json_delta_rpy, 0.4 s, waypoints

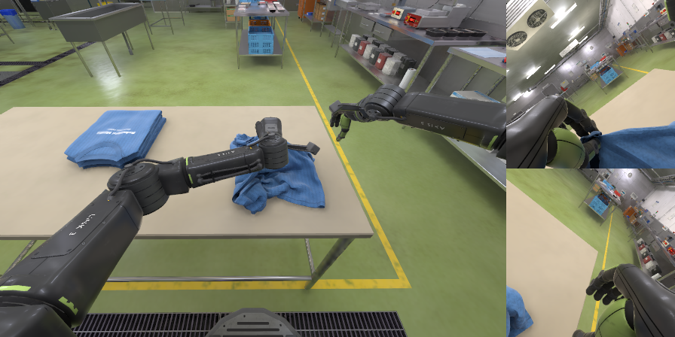R 660 -292 945, 18 0 -98, 98 0 18, 51, tips 15 14 124, 21 80 125, 4 80 125, -13 80 122, -28 83 110. L 637 -67 930, 55 0 -83, -83 1 -55, 0, tips 17 -44 122, 22 -59 126, 5 -58 125, -12 -52 122, -28 -54 109. Base. Head 0 46. Camera 104 -2 1333, 69 0 -72, 0 -100 0

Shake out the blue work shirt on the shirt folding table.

{"right": {"position": {"x": 0.0, "y": -0.1, "z": -0.2}, "rotation": {"roll": -0.1, "pitch": 0.0, "yaw": 0.0}, "grip": 0.54, "thumb": {"thumb_x": 0.1, "thumb_y": 0.3, "thumb_z": 0.0}, "index": {"index_x": -0.1, "index_y": -0.6, "index_z": 0.0}, "middle": {"middle_x": 0.0, "middle_y": 0.1, "middle_z": 0.0}, "ring": {"ring_x": 0.0, "ring_y": -0.4, "ring_z": 0.0}, "little": {"little_x": 0.1, "little_y": -0.4, "little_z": 0.0}}, "left": {"position": {"x": 14.3, "y": 62.9, "z": 45.1}, "rotation": {"roll": 0.0, "pitch": 4.6, "yaw": -2.0}, "thumb": {"thumb_x": 1.7, "thumb_y": -23.4, "thumb_z": -12.3}, "index": {"index_x": -2.4, "index_y": 18.4, "index_z": -7.7}, "middle": {"middle_x": -0.2, "middle_y": 7.7, "middle_z": -3.6}, "ring": {"ring_x": 0.0, "ring_y": -0.4, "ring_z": 0.0}, "little": {"little_x": 0.1, "little_y": -0.4, "little_z": 0.0}}}
